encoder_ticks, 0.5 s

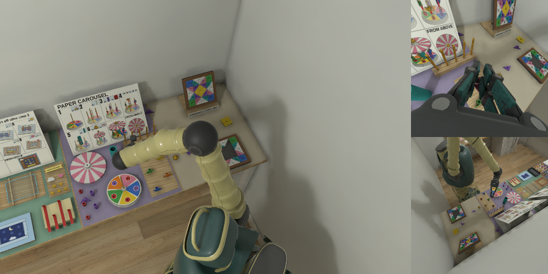R joints 161 0 10 124 118 62 -42, 601 -315 992, 7 -74 -67, -100 -9 0, 10. Torso joints 480. Base. Camera 63 311 2452, 18 -49 -85, -87 -49 10
3879,2050,2162,3461,3389,2757,1570,10,480,0,0,2048

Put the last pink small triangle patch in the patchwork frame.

3915,2087,2048,3546,3401,2764,1637,0,480,0,0,2048
